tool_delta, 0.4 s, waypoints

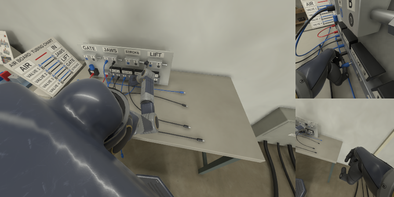R 571 245 -215, -28 90 35, 30 -26 92, 10, tips 17 29 106, 18 64 108, 6 44 74, -10 40 66, -21 39 59. L -91 620 685, 9 88 47, 98 0 -18, 1, tips 17 -36 106, 19 -59 108, 7 -45 63, -10 -43 56, -22 -42 51. Base. Head 50 50. Camera 1516, 0 77 64, 100 0 0

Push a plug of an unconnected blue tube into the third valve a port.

R500500500500500500499t500501499i500500500m500500500r500500500l500501499 L505501497500501500499t504478486i504521485m500500501r500500500l500500500 B500500500 E499500
